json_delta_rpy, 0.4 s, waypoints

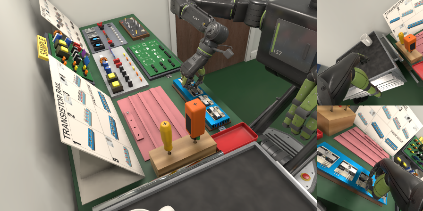R 395 -165 848, 0 0 -100, 100 -10 0, 0, tips 17 35 106, 19 54 108, 7 44 66, -10 41 59, -22 41 53. L 458 288 1124, 0 0 -100, -100 0 0, 96, tips 15 12 123, 21 -106 124, 4 -106 125, -13 -107 122, -28 -104 102. Base. Camera 814 425 1431, -30 -67 -68, -87 49 -10

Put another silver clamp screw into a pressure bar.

{"right": {"position": {"x": -0.4, "y": -0.5, "z": -2.3}, "rotation": {"roll": 0.0, "pitch": -0.1, "yaw": 0.0}, "thumb": {"thumb_x": 0.2, "thumb_y": 2.9, "thumb_z": -1.5}, "index": {"index_x": 0.4, "index_y": -2.4, "index_z": -1.5}, "middle": {"middle_x": -0.1, "middle_y": 0.0, "middle_z": -0.1}, "ring": {"ring_x": -0.1, "ring_y": -0.4, "ring_z": 0.7}, "little": {"little_x": 0.4, "little_y": -0.2, "little_z": 0.5}}, "left": {"position": {"x": -0.1, "y": -0.1, "z": 0.0}}, "base": {"forward": 0.1, "left": -0.2, "turn_left": 0.0}}
